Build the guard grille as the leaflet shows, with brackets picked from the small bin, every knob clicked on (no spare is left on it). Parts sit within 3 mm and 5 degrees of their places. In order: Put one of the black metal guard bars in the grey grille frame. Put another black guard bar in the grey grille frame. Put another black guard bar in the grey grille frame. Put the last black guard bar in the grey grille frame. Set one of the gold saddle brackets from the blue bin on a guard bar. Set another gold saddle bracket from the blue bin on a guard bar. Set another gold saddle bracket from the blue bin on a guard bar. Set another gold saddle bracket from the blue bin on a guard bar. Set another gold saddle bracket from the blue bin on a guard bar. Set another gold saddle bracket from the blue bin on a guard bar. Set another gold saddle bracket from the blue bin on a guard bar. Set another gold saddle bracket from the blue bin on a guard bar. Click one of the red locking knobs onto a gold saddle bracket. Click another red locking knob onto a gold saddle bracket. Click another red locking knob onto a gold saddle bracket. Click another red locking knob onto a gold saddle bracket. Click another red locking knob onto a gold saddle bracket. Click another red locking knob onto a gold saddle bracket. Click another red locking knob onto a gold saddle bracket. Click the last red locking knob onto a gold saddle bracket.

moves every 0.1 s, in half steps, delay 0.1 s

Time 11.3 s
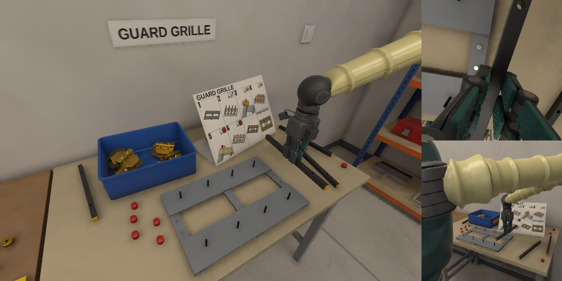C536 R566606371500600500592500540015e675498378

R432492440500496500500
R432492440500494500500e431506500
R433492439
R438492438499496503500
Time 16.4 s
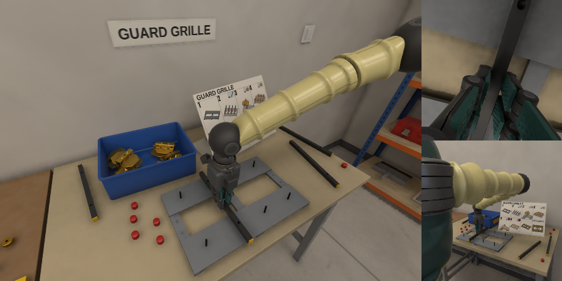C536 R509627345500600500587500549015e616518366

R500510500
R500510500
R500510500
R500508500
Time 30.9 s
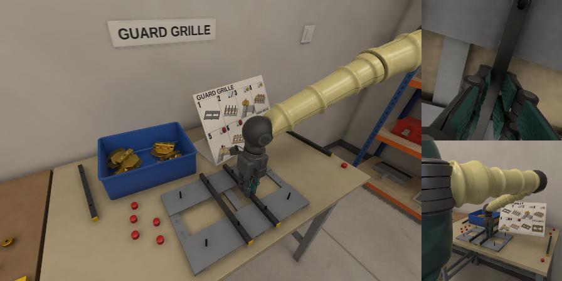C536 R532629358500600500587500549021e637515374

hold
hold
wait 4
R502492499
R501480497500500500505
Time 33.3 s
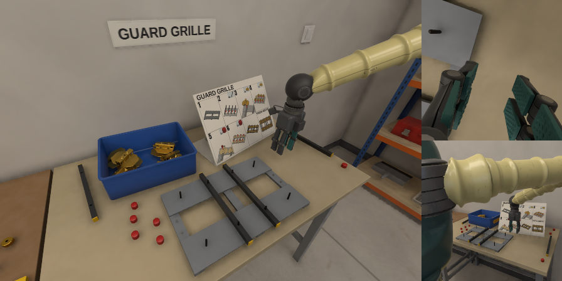C536 R576611401499600500585501552044e682501377

R571498571500498500500
R571496571
R570496574502498499500
R571496578
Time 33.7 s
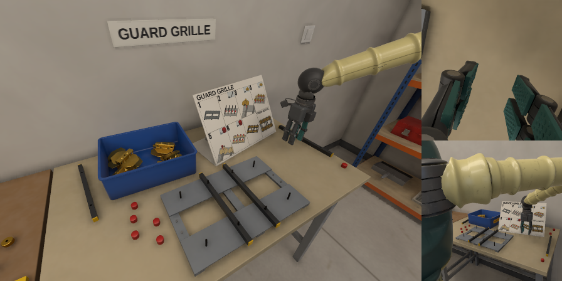C536 R590611414499600500585501553044e693502376

R571498578499498498500
R572500580
R570502574502498499500
R566506564
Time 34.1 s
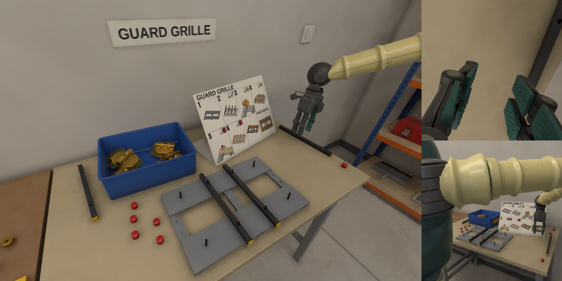C536 R605611432500600499584501554044e700504375

R551526548
R534548530
R516560513
R503556505
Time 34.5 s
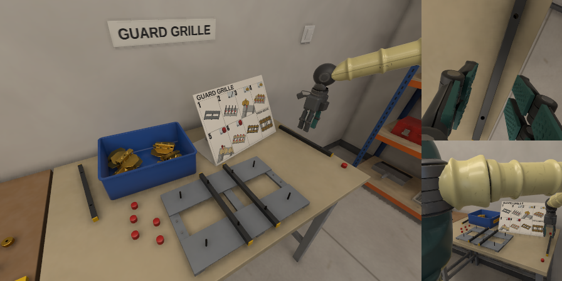C536 R615620441500600500584500555044e701510374

R499542498
R501524497
hold
R499502498500498500500
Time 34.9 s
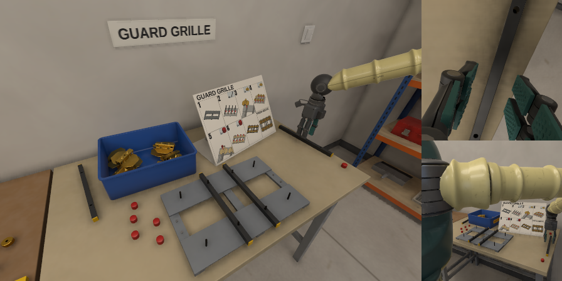C536 R616626441500600500584500555044e700513375

hold
hold
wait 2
R500502500500500500503
R501506502500500500496
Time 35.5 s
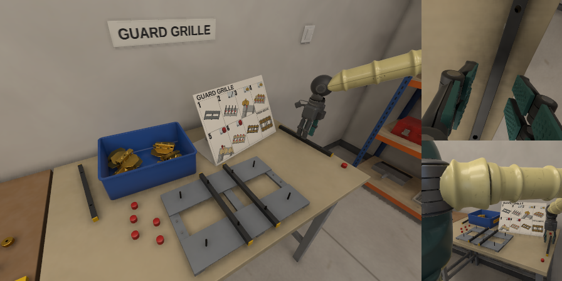C536 R616626441500600500583500555044e700513375

R499514503
R499520503500500500491
R500522500
R501522497
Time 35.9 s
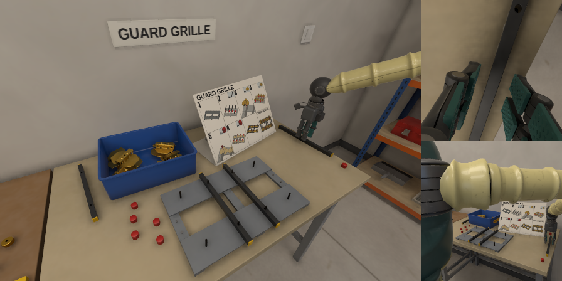C536 R616629442500600500583500555037e698516375

R501516497
R501510497
hold
hold
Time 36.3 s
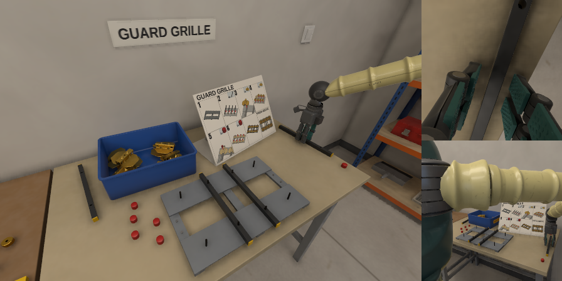C536 R616633441500600500583500555037e698517375

hold
hold
R498500501500500500463
hold
R499498498
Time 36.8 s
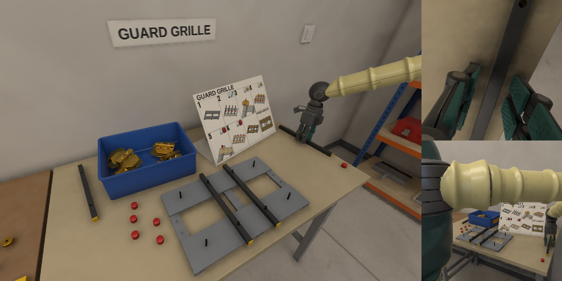C536 R616633441500600500583500555025e698517375

hold
R500498500
hold
hold
hold
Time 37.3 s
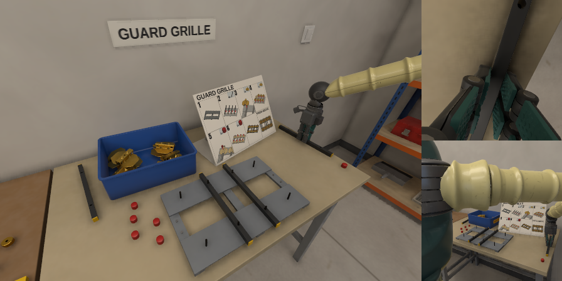C536 R616633441500600500583500555015e698517375

R500490500
R500478500
R501460502
R501442502
R499426498
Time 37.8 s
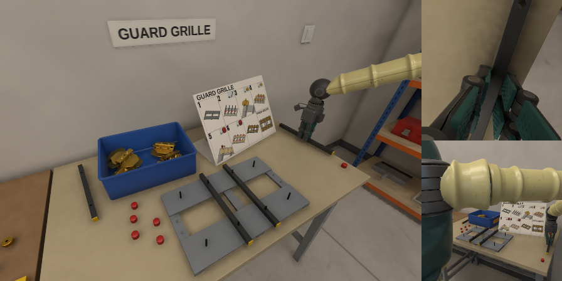C536 R616627442500600500583500555015e700513374

R496420493
R481432479e514464496
R466448463500502500500
R448470443
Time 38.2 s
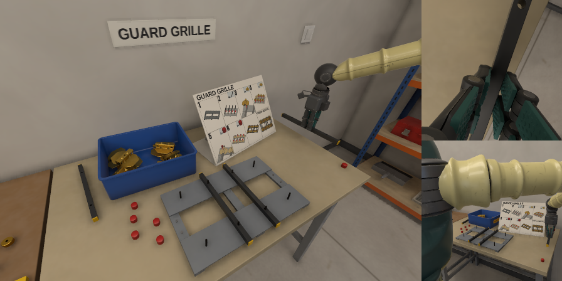C536 R613612438500600500583500555015e703504374

R438486431500502500500
R433496424
R433498424498502501500
R434500421498502501500
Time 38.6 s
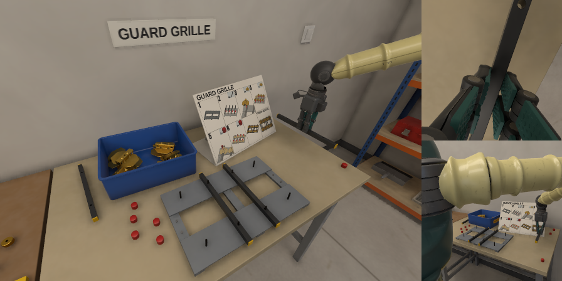C536 R600609424500600501584500554015e698501375

R435498423
R435498423499502498500
R434498421499504498500
R432500422e457504507
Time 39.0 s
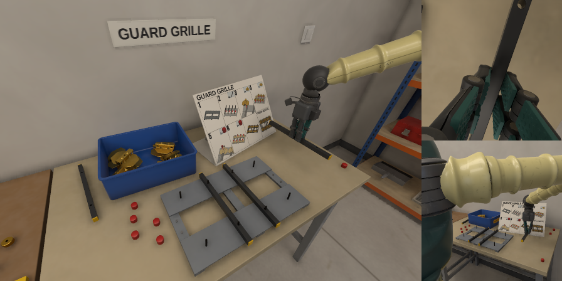C536 R584609405500600501586499552015e689499376

R432500425498502501500
R433500427
R434502426500502500500
R436500425
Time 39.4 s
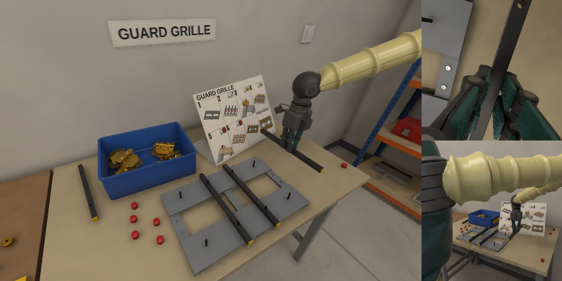C536 R572610391500600500586500551015e677500378

R438498424500502500500
R441502429
R445510435498502501500
R464526457
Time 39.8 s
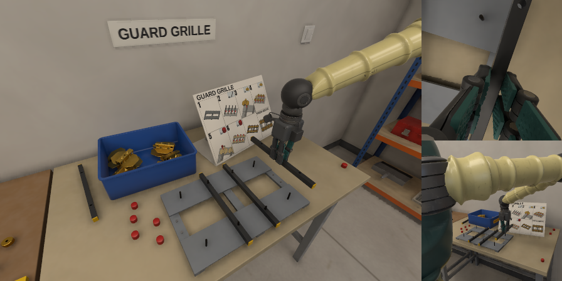C536 R557611373500600500587500549015e665500378

R485538481
R497536495
R500524500
R500510500
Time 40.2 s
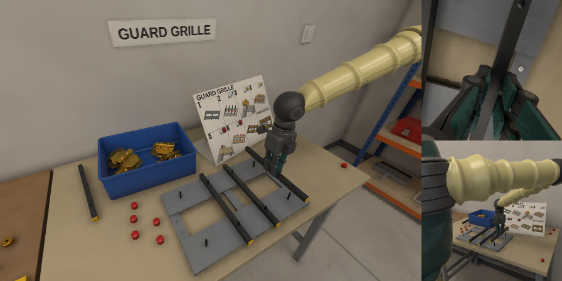C536 R555618371500600500587500549015e661505378

hold
hold
hold
hold
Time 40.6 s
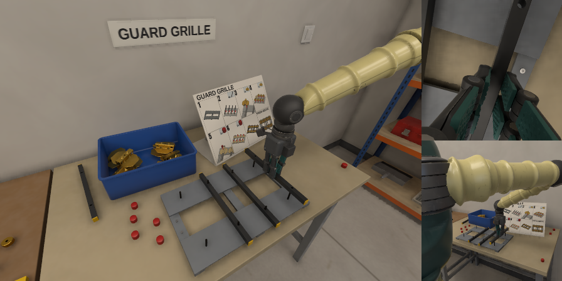C536 R555619371500600500587500549015e661505378

hold
R497500499
R498502501
R500504500
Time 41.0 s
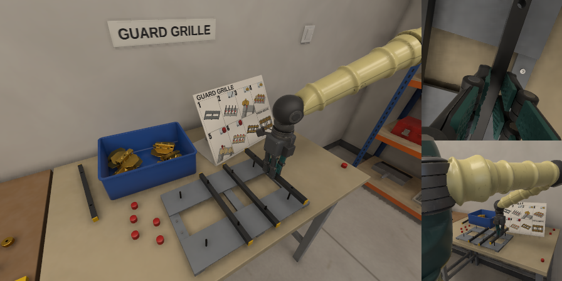C536 R555619371500600500587500549015e661505378

R500506500
R499508498
R499508498
R500508500
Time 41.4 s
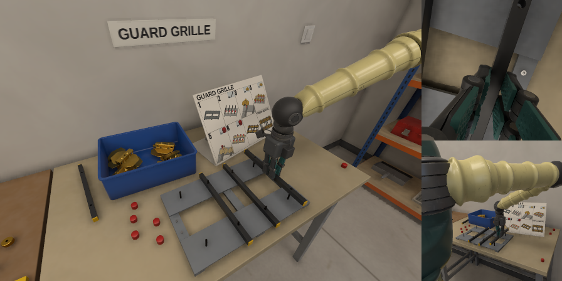C536 R555621371500600500587500549015e660506378

R500510500
R500512500500500500500
R499510498
R499510498
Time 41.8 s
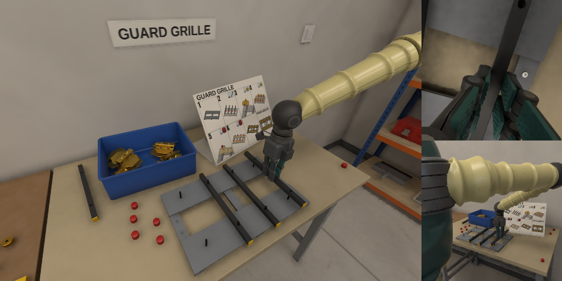C536 R555624371500600500587500549015e660508378

R498510501
R498510501
R498510501
R498510501
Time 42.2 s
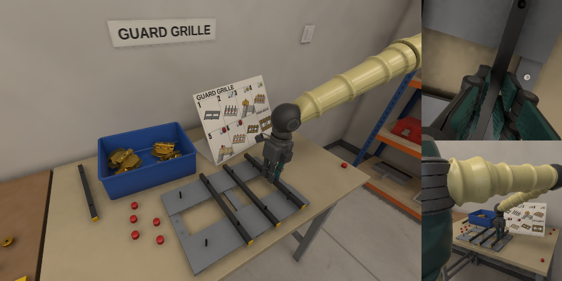C536 R555626371500600500587500549015e659509378

R498510501
R498508501
R498508501
R498508501
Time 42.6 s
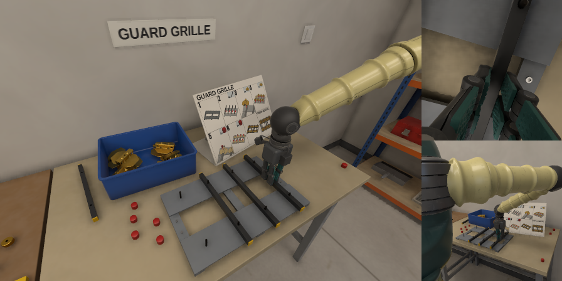C536 R555628371500600500587500549015e659511378

R498506501
hold
R498498501
hold
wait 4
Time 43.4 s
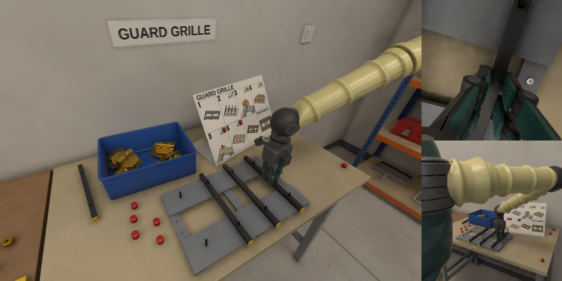C536 R555629371500600500587500549015e659511378

R498500501500500500525
hold
hold
hold
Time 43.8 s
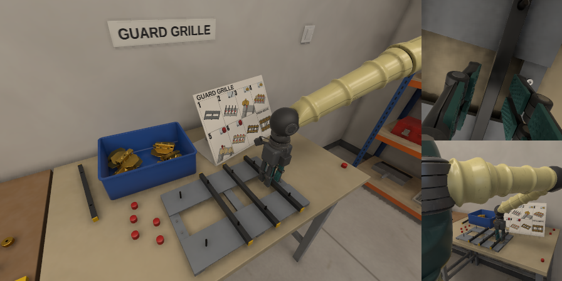C536 R554629371500600500587500549040e659511378

hold
hold
R500492500
R500480500500500500504
R500460500
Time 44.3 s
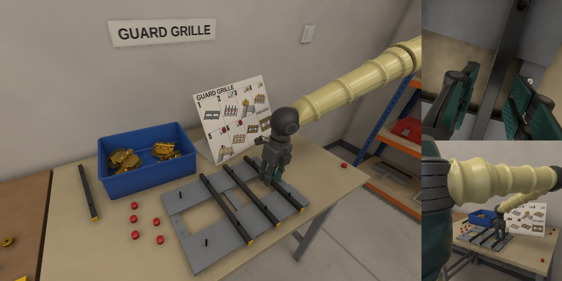C536 R555626371500600500587500549044e659510378

R500444500500500500508
R497426499
R489418495500500500506
R470426486
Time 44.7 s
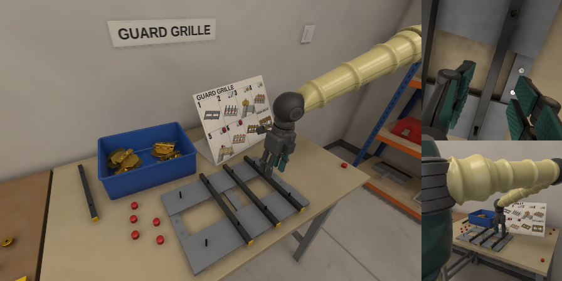C536 R553612371499600500587501549055e661500378

R449444474500500500508
R425462466500498500500
R409472459499498498507
R405478454
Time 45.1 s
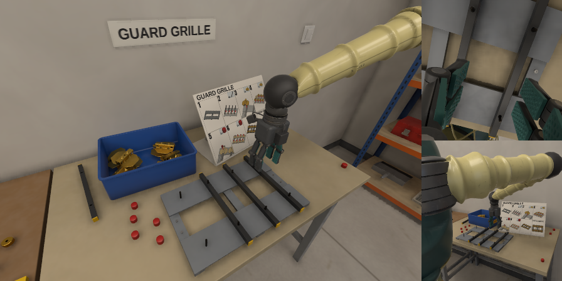C536 R539602364500600500587500550070e648496376

R407478453500498500508e414504482
R408476455
R405476454501498502508
R406476452
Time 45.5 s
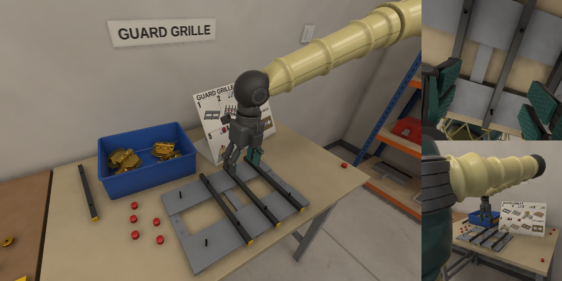C536 R518597354500600500586500551085e629496371

R408476451501498502507
R408476451
R409478452500498500508
R407478453
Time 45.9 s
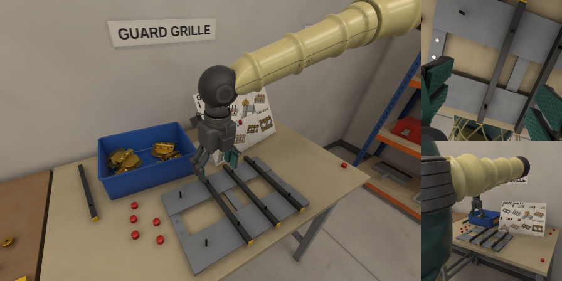C536 R498592343500600500586500552099e610497363

R404478453501498502508
R407478453
R411480460501498502505
R434486472
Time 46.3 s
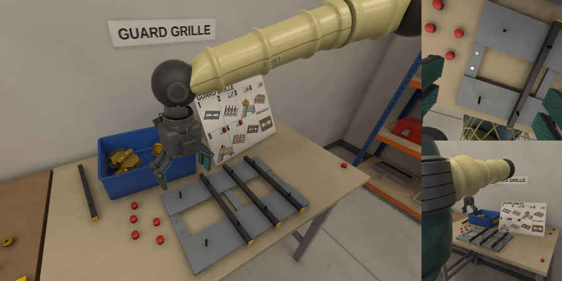C536 R476587333500600500585500553111e592498352

R455492482
R466494489e482548488
R473494489e495602496
R480498492e502628496
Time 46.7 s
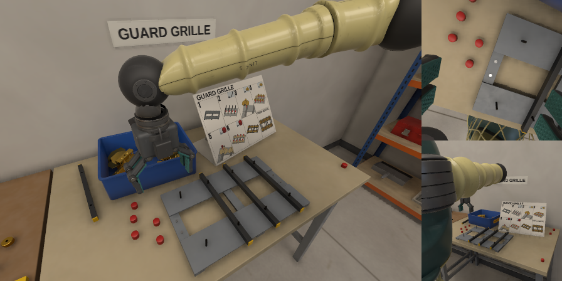C536 R469586330500600500585500553111e587509348

R488500500e503602493
hold
hold
hold
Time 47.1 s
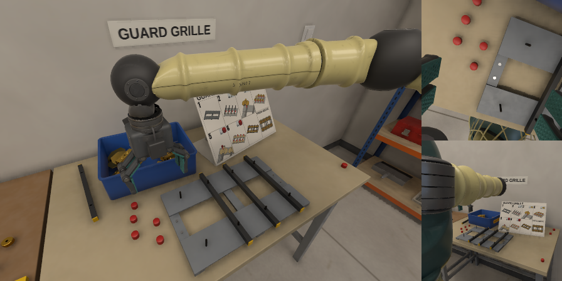C536 R468586330500600500585500553111e587522347

hold
hold
hold
hold
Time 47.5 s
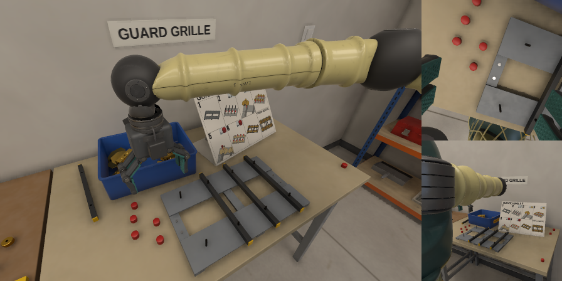C536 R468586330500600500585500553111e587522347

R503500501
R501500502 B500500501
R499500498 B500500502
Re498510497 B500500503
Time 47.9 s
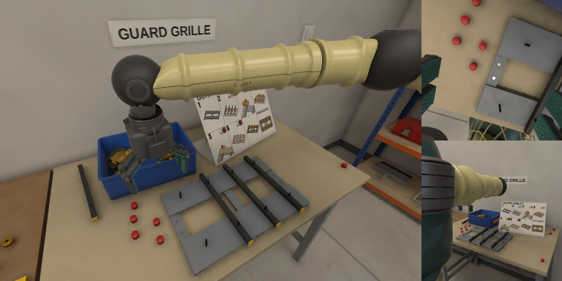C536 R468586330500600500585500553111e587522347

R501500502 B500500503
R504500507 B500500504
R507498507500502500500 B500500504
R506498506 B500500504
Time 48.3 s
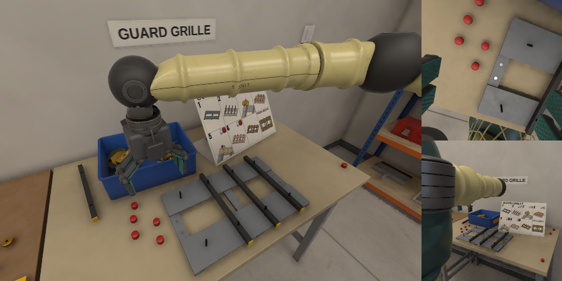C536 R467586329500600500584500554111e586523347

R504500507 B500500505
R505500508500502500500 B500500505
R509500511 B500500505
R510500512500502500500 B500500506
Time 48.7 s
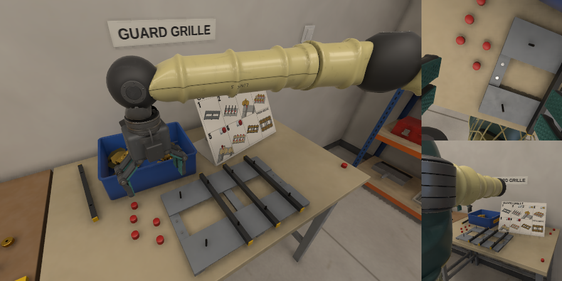C536 R467586329500600500584500554111e586523348

R509500513500502500500 B500500507
R507500510500502500500 B500500507
R508500512500502500500 B500500508
R512498514500504500500 B500500508
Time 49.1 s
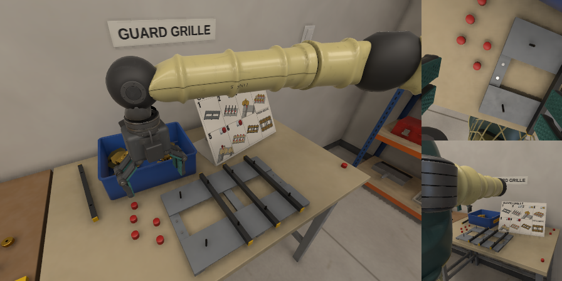C536 R466586328499600500584500554111e585523349

R514498517 B500500509
R514500517500504500500 B500500509
R513500516 B500500509
R512500518500504500500 B500500510
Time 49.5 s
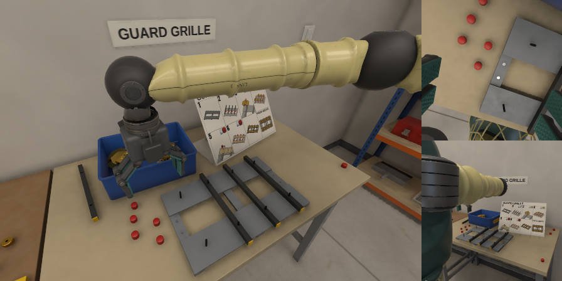C536 R466586328499600500584500554111e585523351

R513500520 B500500511
R516500521499504498500 B500500511
R517500522499504498500 B500500511
R517500522500504500500 B500500511
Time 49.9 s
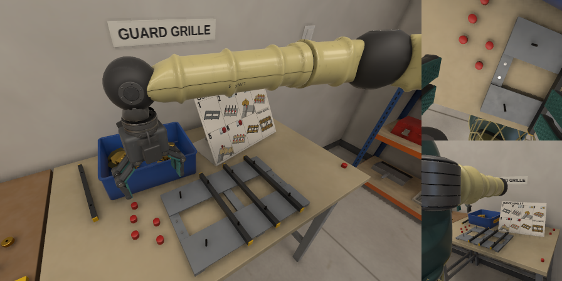C536 R466586327500600500584500555111e583523352

R517498522500504500500 B500500512
R518498524500504500500 B500500513
R516500525500506500500 B500500513
R518502527500506500500 B500500513
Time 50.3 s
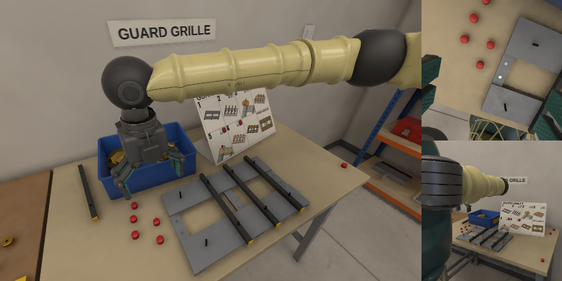C536 R465586327500600500584500555111e583523354

R520500527500504500500 B500500514
R520498527500504500500 B500500515
R520500527500506500500 B500500515
R521500529500506500500 B500500515
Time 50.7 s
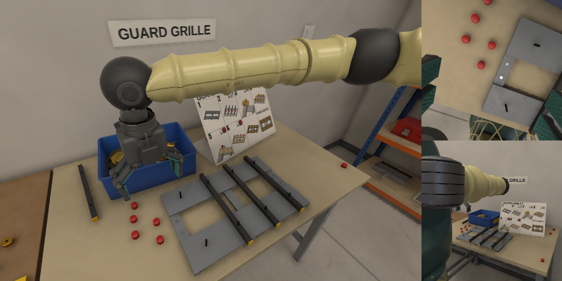C536 R465586326499600500583500555111e581522357

R523500531500506500500 B500500515
R524500532500506500500 B500500516
R524500532500506500500 B500500516
R522500533500506500500 B500500517
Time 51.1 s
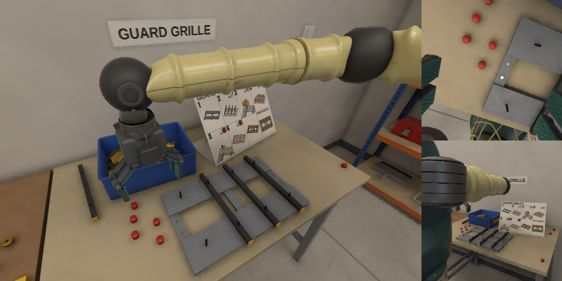C536 R465586326499600500583501555111e581522360

R522500533499506498500 B500500517
R525500534499506498500 B500500517
R527498537502508499500 B500500518
R527498537502508499500 B500500518
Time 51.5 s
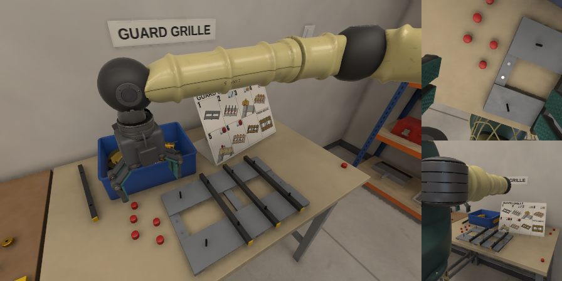C536 R464586325500600500583500556111e579522362

R526500536500506500500 B500500518
R526500536500506500500e533506524 B500500519
R528500539500508500500 B500500520
R528500539500508500500 B500500520
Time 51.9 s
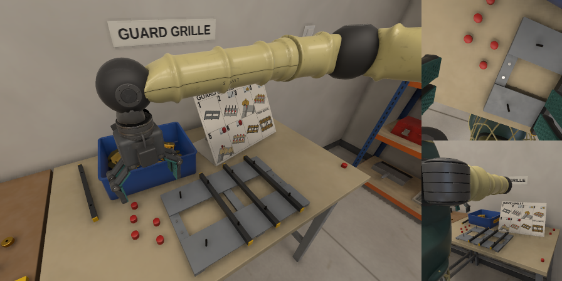C536 R464586325499600500583500556111e577522365

R527498542500508500500 B500500520
R529500541500508500500 B500500520
R529500541499508498500 B500500520
R529500543499508498500 B500500520
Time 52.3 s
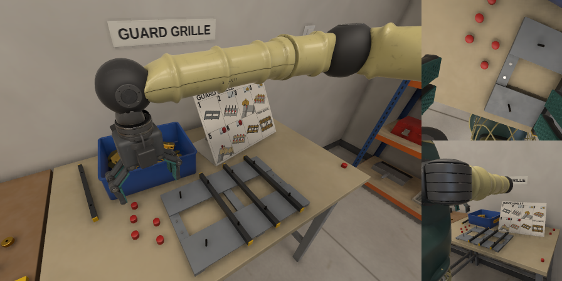C536 R464586324500600500583500556111e576522369

R529500543500508500500e536504526 B500500521
R531500544500508500500 B500500521
R533498543500508500500 B500500522
R531498544500508500500 B500500522
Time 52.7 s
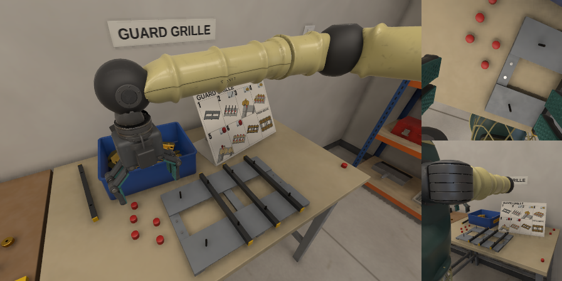C536 R464586324499600500583501556111e574522372

R530500542502508499500 B500500522
R531500547502508499500 B500500522
R534500547499508498500e542504527 B500500522
R534500547499508498500 B500500523
